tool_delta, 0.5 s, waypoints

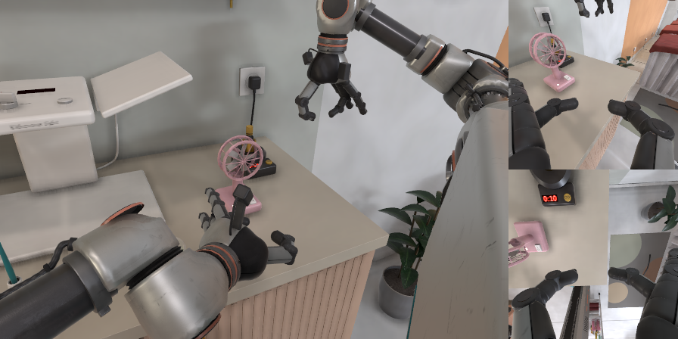R 164 269 732, 1 100 0, 88 0 48, 40, tips 0 -30 129, 23 102 129, 0 28 131, -23 102 129. L 27 347 434, 38 30 87, 89 12 -43, 39, tips 0 29 129, 23 -100 131, 0 -28 131, -23 -100 131. Base. Camera 1320, 2 49 87, 100 -4 0

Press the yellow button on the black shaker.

done
